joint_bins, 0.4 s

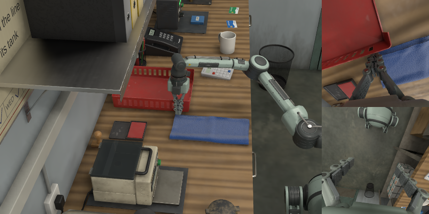R joints 148 4 -115 61 148 -105 52, 481 29 242, 0 0 -100, 0 100 0, 116. L joints 111 30 71 77 -106 -101 61, 244 723 33, 0 0 -100, -12 -99 0, 0. Torso joints 174. Camera -1293 550 1256, 78 13 -61, 14 -99 -3

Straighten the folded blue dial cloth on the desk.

128 128 128 128 128 128 128 255 146 129 123 124 112 129 134 42 128
